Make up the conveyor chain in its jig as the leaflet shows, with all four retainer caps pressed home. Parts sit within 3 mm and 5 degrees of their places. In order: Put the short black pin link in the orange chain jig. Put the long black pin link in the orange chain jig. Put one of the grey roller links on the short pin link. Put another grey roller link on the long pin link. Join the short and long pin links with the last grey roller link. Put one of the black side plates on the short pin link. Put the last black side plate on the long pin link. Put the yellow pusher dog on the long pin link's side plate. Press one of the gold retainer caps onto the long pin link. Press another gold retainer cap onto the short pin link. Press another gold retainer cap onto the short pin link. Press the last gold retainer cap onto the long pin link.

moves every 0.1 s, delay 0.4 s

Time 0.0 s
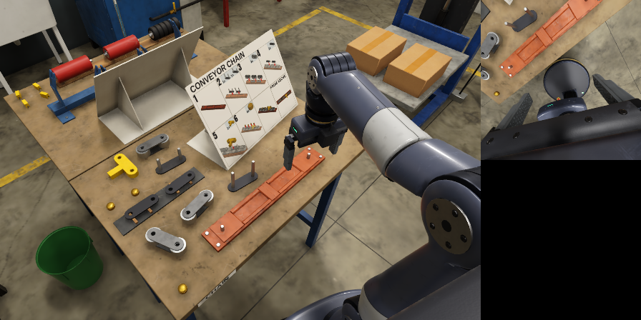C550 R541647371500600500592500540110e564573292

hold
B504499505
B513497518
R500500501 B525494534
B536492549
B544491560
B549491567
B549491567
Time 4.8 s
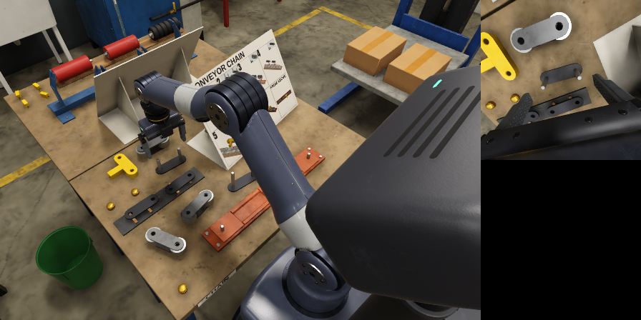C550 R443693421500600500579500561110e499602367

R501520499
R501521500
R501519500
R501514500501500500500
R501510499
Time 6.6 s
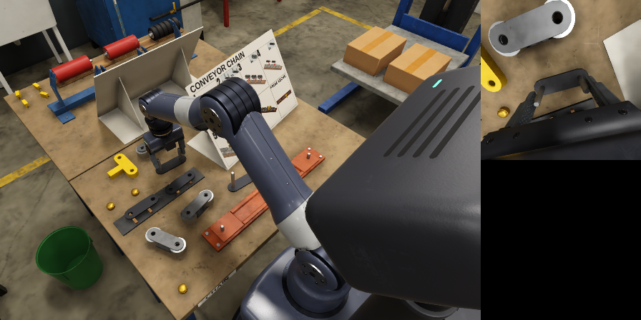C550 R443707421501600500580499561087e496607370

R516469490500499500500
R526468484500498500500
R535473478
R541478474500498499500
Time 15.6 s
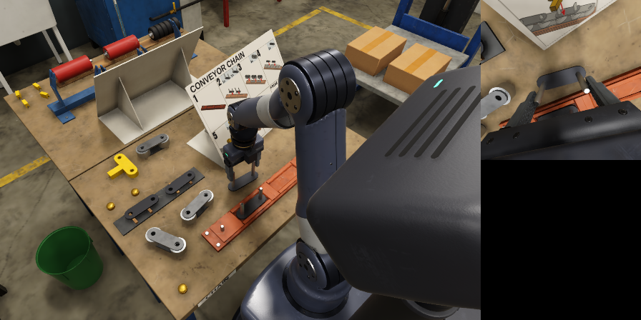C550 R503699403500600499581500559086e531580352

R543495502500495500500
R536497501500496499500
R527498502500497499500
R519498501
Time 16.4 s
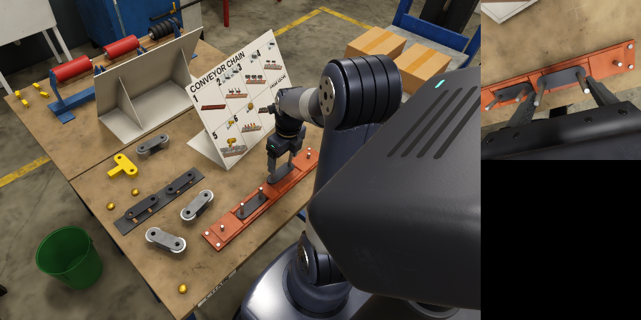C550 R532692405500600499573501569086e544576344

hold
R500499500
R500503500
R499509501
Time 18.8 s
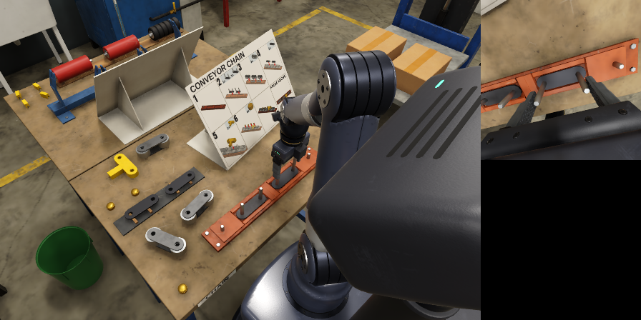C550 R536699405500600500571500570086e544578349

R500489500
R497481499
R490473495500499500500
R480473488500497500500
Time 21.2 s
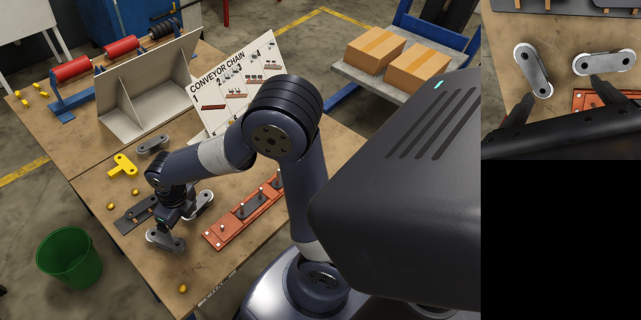C550 R460699355501600501544499590101e515580334

hold
R500500500500500500500
hold
hold
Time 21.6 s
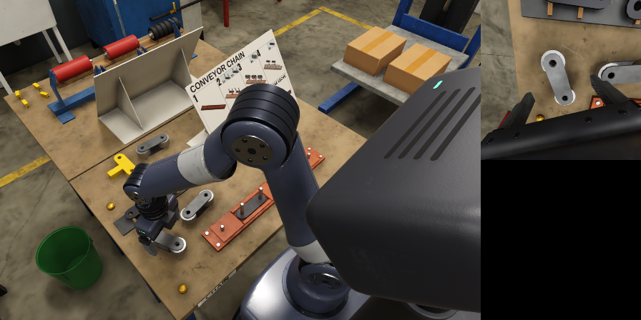C550 R451700350501600500541500591101e509583333

hold
hold
R502499501
hold
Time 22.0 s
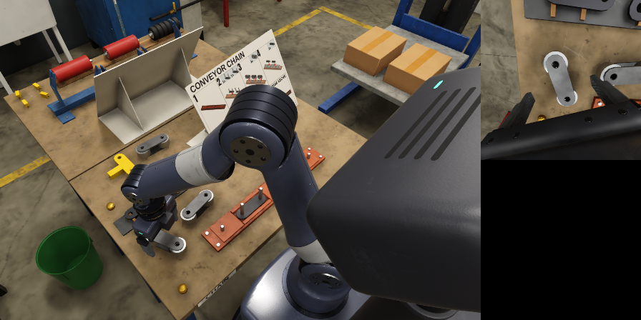C550 R450700349500600500541500591101e508583332

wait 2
R502507501500499500461
R502515501
R501521501
R500521501500500501500
R500519500
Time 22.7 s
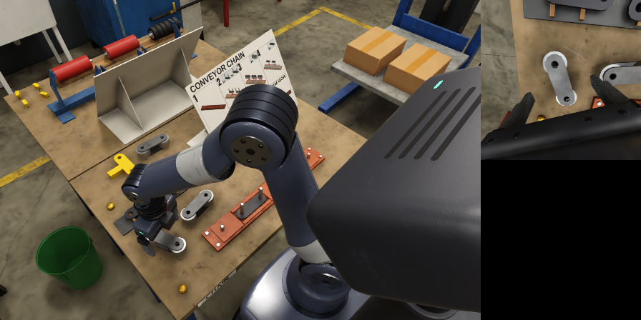C550 R450700349500600500541500591101e509583333

R500515500
R501511500
R501507500
hold
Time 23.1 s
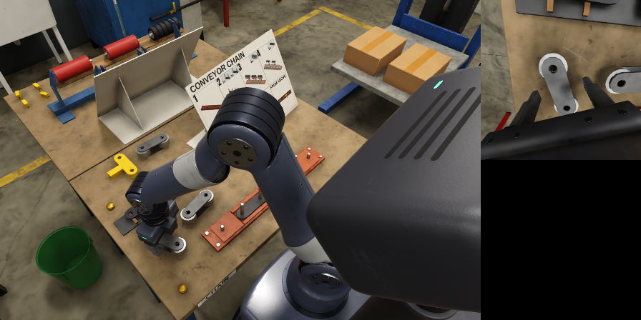C550 R450709350500600500540500592072e503586334

hold
hold
R501499501500500500460
R501499501500500500460
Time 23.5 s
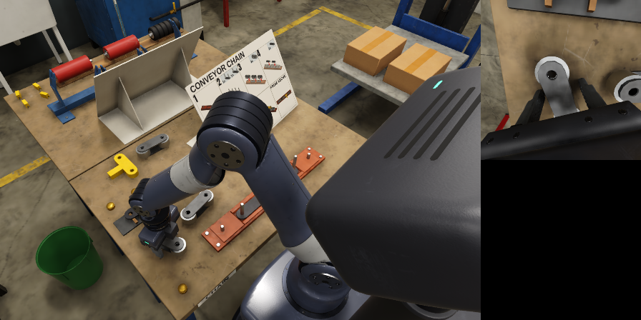C550 R450714350500600500540500592062e500588335

R501500500500500500460
R501500500500500500460
R501499500500500500460
R501499500500500500464
hold
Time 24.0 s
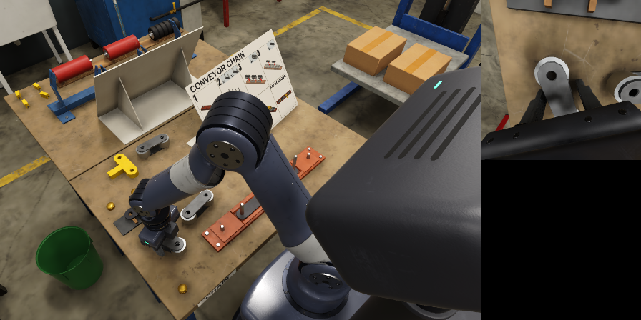C550 R450714350500600500540500592049e500588335

hold
R501495500500499500500
R501487500500498500500
R501477501500494500500
R501471501500489501500
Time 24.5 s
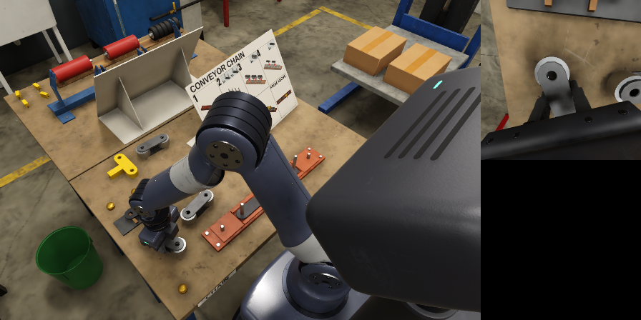C550 R450714350500600500540500592035e500588335

R504466501500485501500
R507463503500483500500
R512465505500482500500
R519469506500481500500
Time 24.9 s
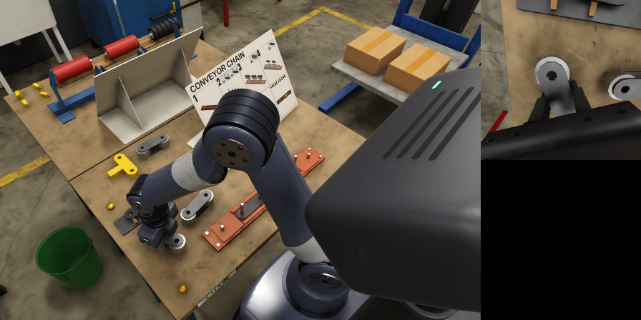C550 R450708350500600500534500594035e502586334

R525475508500481500500
R529482509500481500500
R532488510500481500500
R535494510500481500500
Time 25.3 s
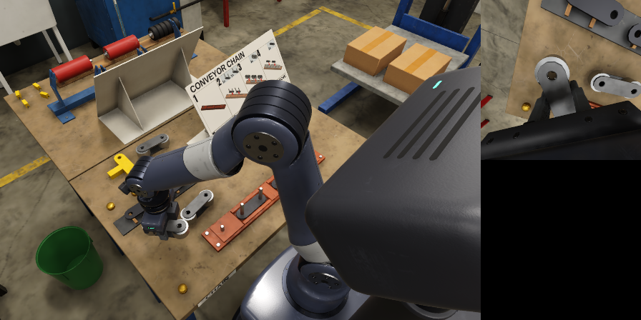C550 R454695351500600500508500600035e513581332

R535498511500482500500
R534501512500482500500
R534502511500481500500
R534502511501481499500
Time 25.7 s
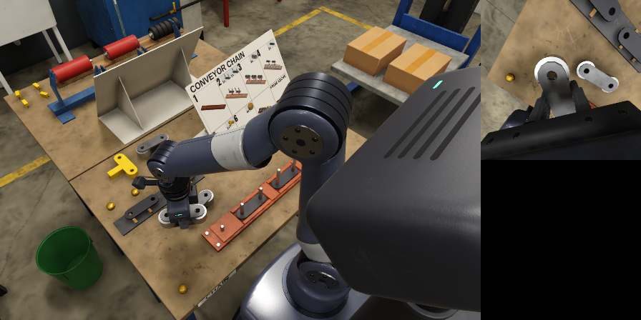C550 R467689356500600500479500598035e525576330

R531502510501482499500
R528501509500484500500
R524500508500487500500
R519499506500490500500
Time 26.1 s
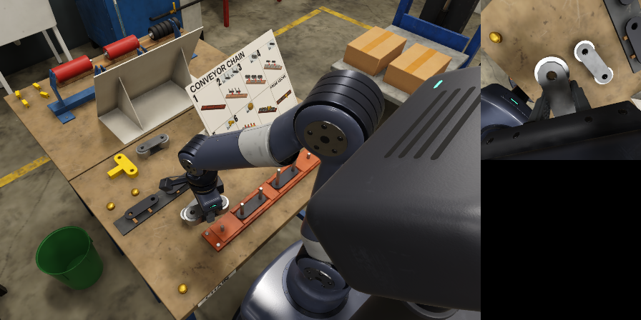C550 R481690361500600499452501588035e534574329

R513499504500493500500
R508498502500496500500
R504498501
hold
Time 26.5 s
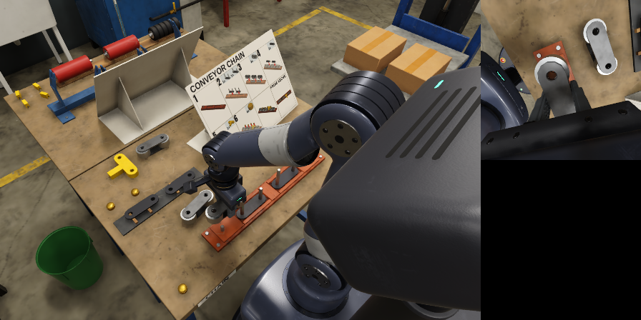C550 R492692365500600500434500575035e539574328

hold
hold
hold
hold
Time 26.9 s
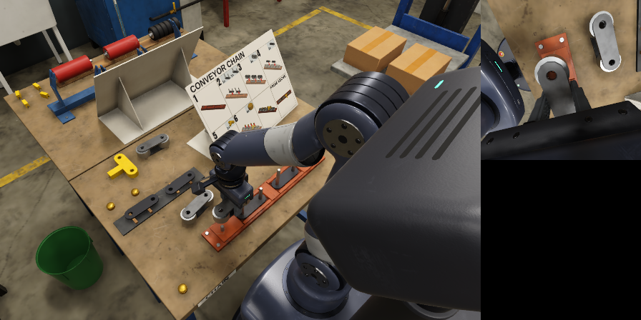C550 R495692366500600499430500571035e541574327

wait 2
R501505500501500500500
R502511500
R501511500
R500506500
R500504500
R500504500
R501507500
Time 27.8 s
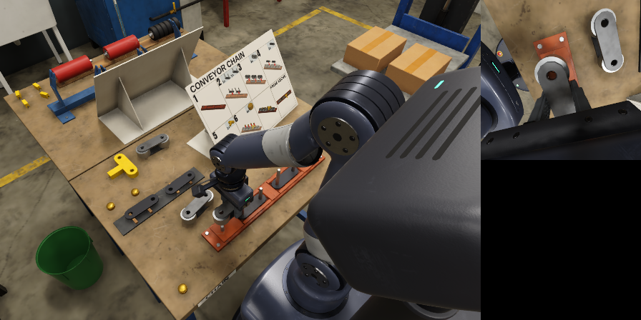C550 R495694366500600500430500572035e539574329

R501510500
R501511501
R500508501
R500506500
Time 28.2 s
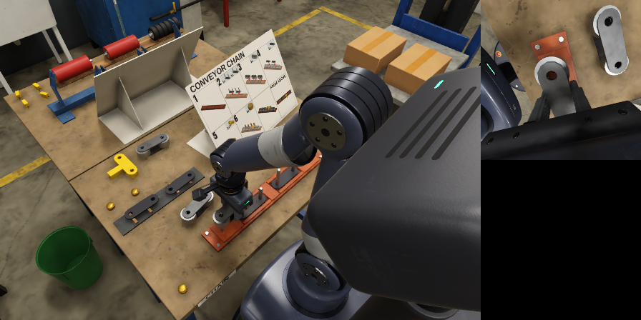C550 R495699366500600500430500572035e536574331

R501505500
R501507500
R501509500
R501507500
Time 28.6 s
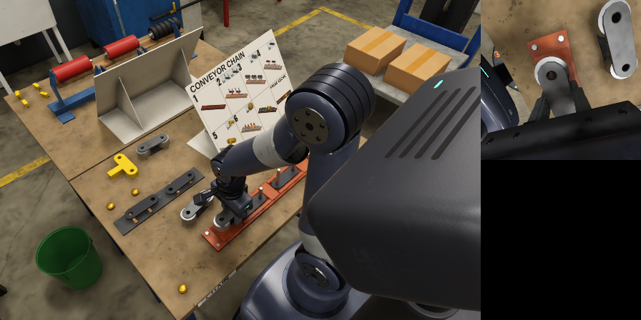C550 R495704366500600500430500572035e531576335

R501504500
R501501500
R501502500
hold
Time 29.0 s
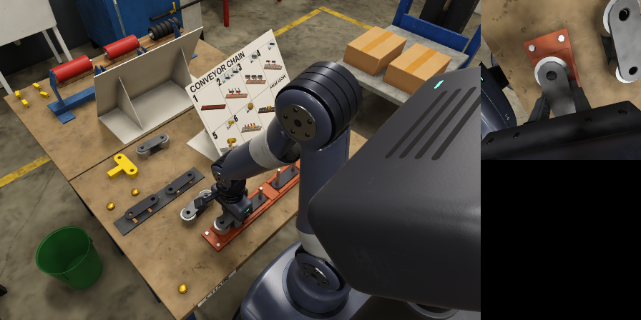C550 R495708366500600500430500572035e528577338

hold
R500497500
hold
hold
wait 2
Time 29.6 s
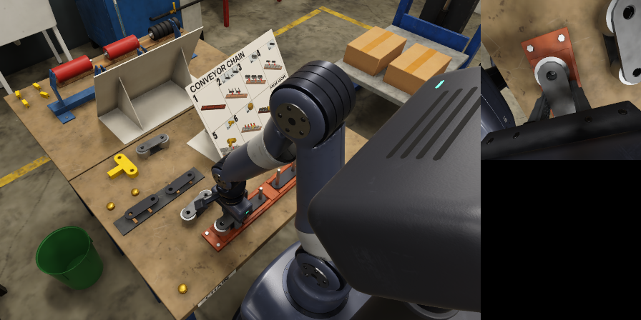C550 R495710366500600500430500572035e527577339

R501500500500500500527
hold
hold
hold
hold
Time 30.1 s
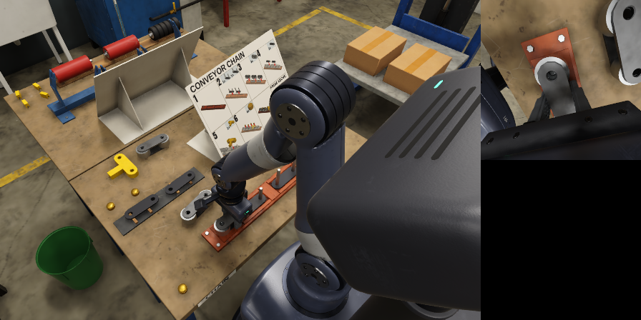C550 R495710366500600500430500572035e527577339

hold
R501498500
R500492500
R500484500
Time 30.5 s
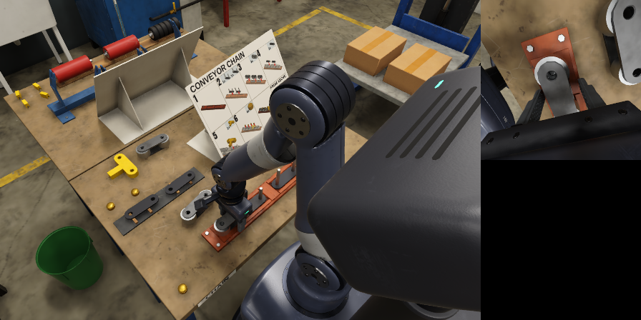C550 R495710366500600500430500572062e527577339

R500472500
R497465503
R485468512
R473477523500501500500
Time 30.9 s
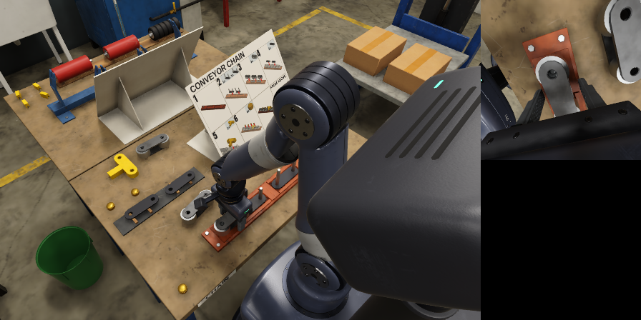C550 R495707366500600500430500572062e528577338

R466491530
R463501533500501500500
R462505534500501500500
R462505533500502500500
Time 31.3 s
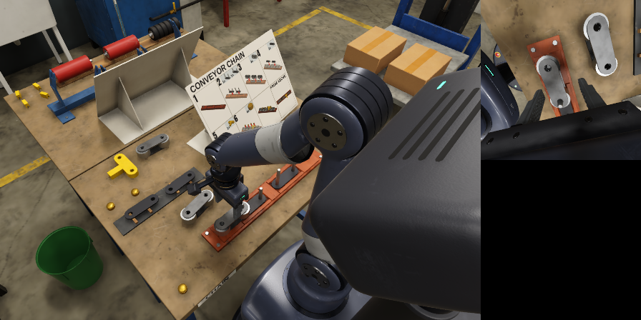C550 R492695368500600501430500572062e536574331

R461505535
R462505536
R463504535500501501500
R463504535
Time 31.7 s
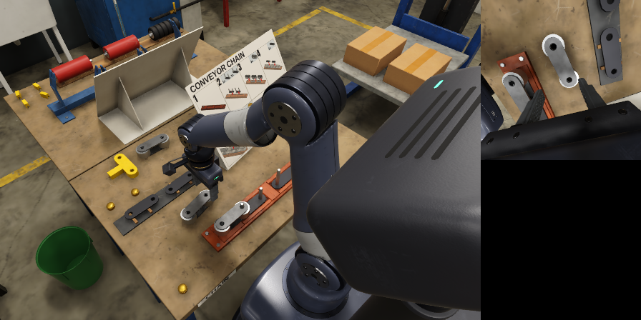C550 R474694383501600500432500573062e524578341

R462504535501501501500
R462504535501502500500
R464503535
R465503537500501501500
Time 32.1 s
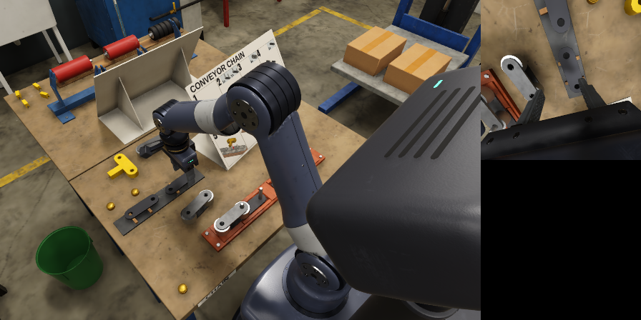C550 R457696398500600500433501574062e511587352

R469503541500501501500
R474504542
R479503540501501501500
R483502536501501501500
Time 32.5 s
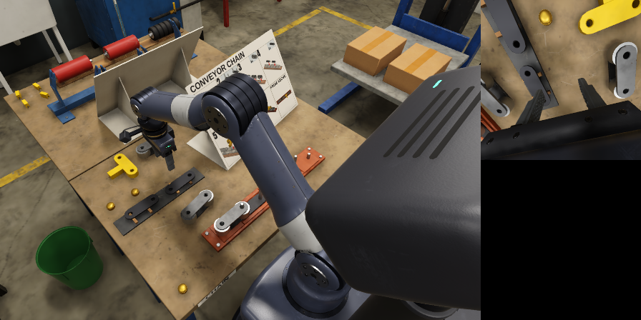C550 R440698413501600500434501575062e499599363

R488500528
R493500522
R497500513
R499500507
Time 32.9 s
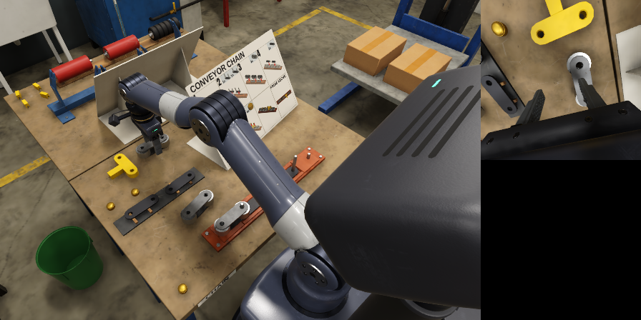C550 R430700428501600499435501576062e490618374

R499499503500501500500
R500499501
hold
hold
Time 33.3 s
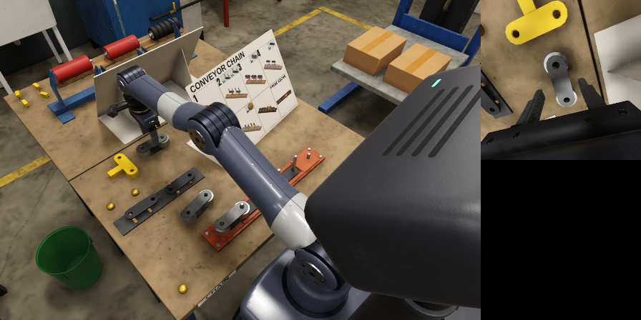C550 R426700438500600500436500577062e486631380

hold
R501501499
R501507499
R501514498501500501500
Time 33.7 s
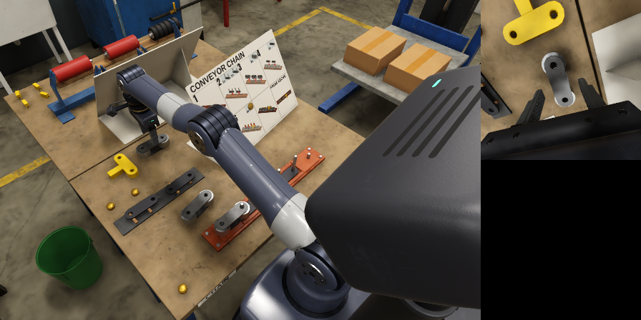C550 R425700439501600500436501577062e486633380

R501520498
R501520498
R501518499
R501515500
R502510500
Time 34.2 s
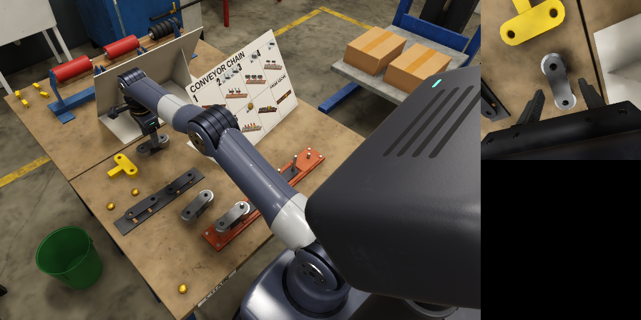C550 R425704438500600500436500577062e486633380

R502506500
R501502500
hold
hold
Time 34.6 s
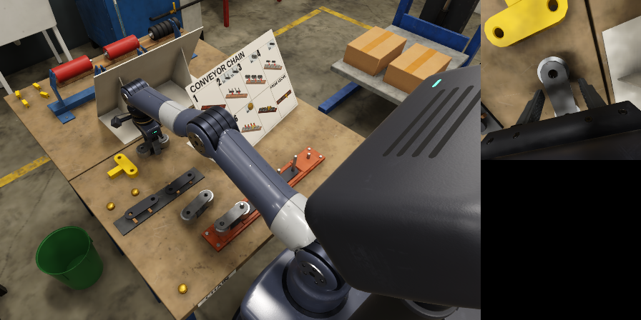C550 R425712438500600501436499577062e485634381

hold
hold
hold
hold
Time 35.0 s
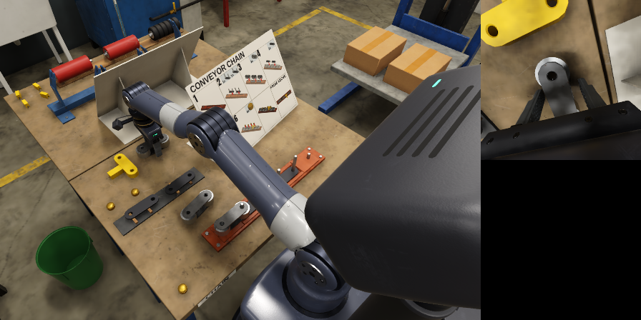C550 R426714438500600501436499577062e485635381

R501498499
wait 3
R501499500500500500460
R501499500500500500460
R501500500500500500460
R501500499500500500460
R501499499500500500460
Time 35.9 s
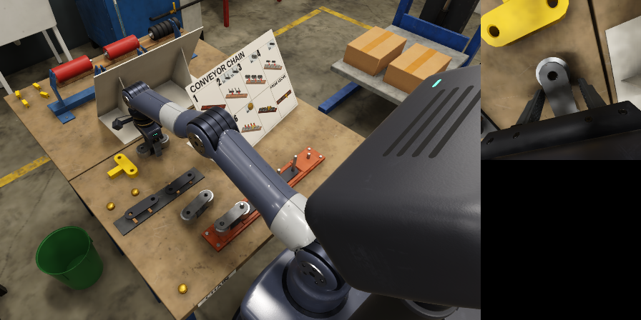C550 R426714438500600501436499577062e485635381

hold
R502494499
R502485498
R505476492
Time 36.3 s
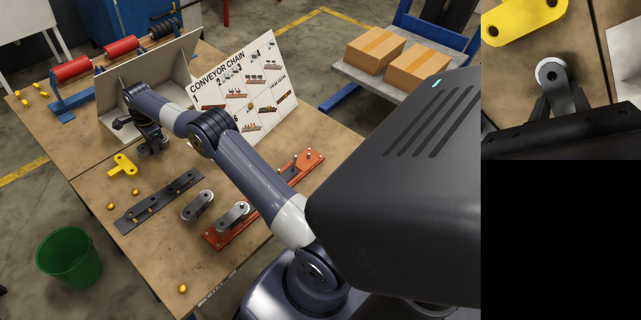C550 R426714438500600501436500577035e485635381

R511471479
R519472466
R524477457500499500500
R529483454
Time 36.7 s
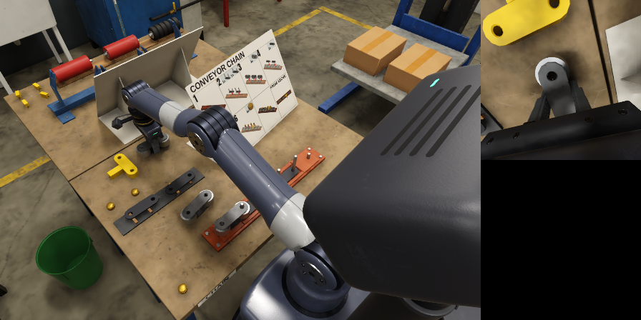C550 R426712438500600500436500577035e486634381

R533485456499499500500
R538485464
R544485471500499500500
R549485479500499499500
